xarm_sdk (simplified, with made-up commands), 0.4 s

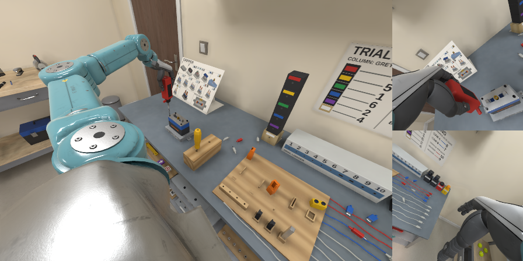R 368 -450 404, 0 0 -100, 100 0 0, 96, tips 15 -12 123, 21 106 124, 4 106 125. L 302 755 274, -1 4 -100, -91 -41 -1, 35, tips 17 -20 124, 22 -71 126, 5 -71 125. Base. Head 61 40. Camera 85 72 585, 37 67 -65, 87 -49 0
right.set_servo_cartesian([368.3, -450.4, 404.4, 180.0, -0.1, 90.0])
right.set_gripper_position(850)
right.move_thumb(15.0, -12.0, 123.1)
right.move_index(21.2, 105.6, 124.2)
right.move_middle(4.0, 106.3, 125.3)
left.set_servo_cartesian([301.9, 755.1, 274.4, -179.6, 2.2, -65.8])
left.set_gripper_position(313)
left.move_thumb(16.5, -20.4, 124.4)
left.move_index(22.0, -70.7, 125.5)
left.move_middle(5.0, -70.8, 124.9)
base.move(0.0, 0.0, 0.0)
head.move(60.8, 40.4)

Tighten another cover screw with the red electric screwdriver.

right.set_servo_cartesian([369.2, -448.5, 404.9, 180.0, 0.0, 90.0])
left.set_servo_cartesian([301.5, 757.0, 268.9, -179.9, 2.2, -67.2])
left.set_gripper_position(162)
left.move_thumb(20.6, -58.5, 110.4)
left.move_index(20.5, -46.6, 117.6)
left.move_middle(4.8, -58.0, 120.7)
